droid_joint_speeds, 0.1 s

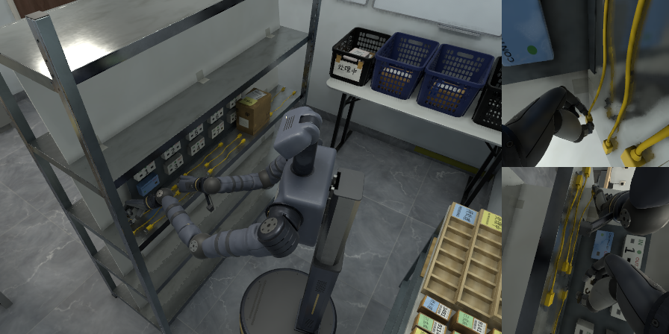R joints 27 9 -45 106 -29 -88 -10, 574 -116 77, 41 -71 -58, 86 50 0, 12, tips 15 27 124, 15 66 125, 6 43 75, -10 40 66, -21 39 59. L joints 53 2 -54 53 -18 -64 8, 750 132 29, 35 74 -57, -91 42 0, 4, tips 15 -33 124, 16 -59 126, 6 -43 74, -10 -40 66, -21 -39 59. Torso joints 754. Base. Camera -26 844 1266, 21 -68 -70, -95 -30 1

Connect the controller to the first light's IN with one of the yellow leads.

[0.20, -0.02, -0.14, -0.33, -0.06, -0.05, 0.25, 0.87, 0.000, 0.000, 0.000, 0.000, 0.000, 0.000, 0.000, 0.000, 0.000, 0.000, 0.000, 0.000, 0.000, 0.000, 0.000, -0.18, 0.49, -0.05, 0.82, 0.43, 0.27, -0.54, 1.00, 0.000, -0.029, -0.015, 0.000, 0.024, -0.012, 0.000, 0.000, 0.000, 0.000, 0.000, 0.000, 0.000, 0.000, 0.000, -0.008, 0.000, 0.000, 0.00]
